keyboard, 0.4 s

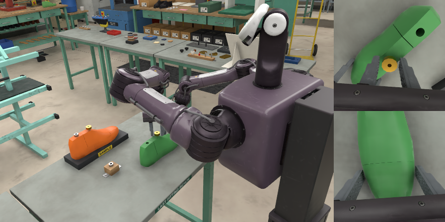R -13 797 1162, -30 86 -40, -80 0 60, 88. L -76 703 1073, 0 100 0, -100 0 -1, 33. Base. Camera 820, -2 48 88, 100 5 0

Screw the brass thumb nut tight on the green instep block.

R> x4 L> q48
